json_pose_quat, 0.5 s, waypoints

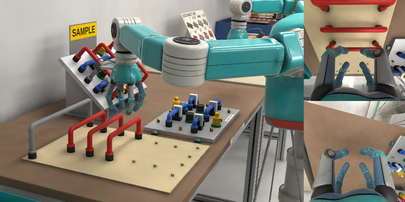R 336 -363 153, 0 0 -100, 54 84 0, 41, tips 0 -27 123, 27 0 124, 0 27 123, -27 0 123. L 469 348 119, 0 0 -100, 71 -70 0, 41, tips 0 27 123, 28 0 123, 0 -28 123, -28 0 123. Base. Camera -67 1396 477, 38 -88 -27, -91 -41 3
{"right": {"position": [0.336, -0.363, 0.153], "rotation": [0.000, -0.279, -0.960, 0.002], "gripper": 0.041, "thumb": [0.000, -0.027, 0.123], "index": [0.027, 0.000, 0.124], "middle": [0.000, 0.027, 0.123], "ring": [-0.027, 0.000, 0.123]}, "left": {"position": [0.469, 0.348, 0.119], "rotation": [0.002, -0.923, -0.384, 0.000], "gripper": 0.041, "thumb": [0.000, 0.027, 0.123], "index": [0.028, 0.000, 0.123], "middle": [0.000, -0.028, 0.123], "ring": [-0.028, 0.000, 0.123]}, "base": [0.000, 0.000, 0.000]}

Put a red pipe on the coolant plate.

{"right": {"position": [0.337, -0.363, 0.154], "middle": [0.000, 0.028, 0.123], "ring": [-0.026, 0.000, 0.123]}, "left": {"position": [0.468, 0.349, 0.072], "rotation": [0.001, -0.923, -0.384, 0.000]}}
